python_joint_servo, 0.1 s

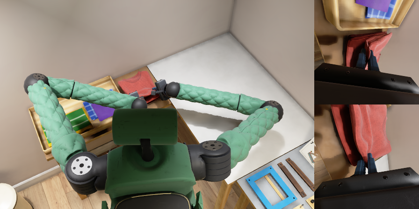R joints 55 47 -76 120 34 -50 -38, 734 -63 79, 58 47 -67, 63 27 73, 8. L joints 89 31 -118 125 -154 87 38, 683 55 82, 73 12 -67, 62 27 73, 8. Torso joints 705. Base. Camera -453 -23 1620, 57 -2 -82, -9 -100 -4
right.servo_j([0.966, 0.825, -1.333, 2.088, 0.595, -0.880, -0.669])
right.gripper.move(0.008)
left.servo_j([1.545, 0.536, -2.053, 2.181, -2.688, 1.526, 0.658])
left.gripper.move(0.008)
torso.move(0.705)
base.move(0.000, 0.000, 0.000)

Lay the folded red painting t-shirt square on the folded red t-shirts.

right.servo_j([0.961, 0.824, -1.335, 2.086, 0.589, -0.877, -0.669])
right.gripper.move(0.005)
left.servo_j([1.538, 0.534, -2.055, 2.179, -2.695, 1.526, 0.661])
left.gripper.move(0.007)
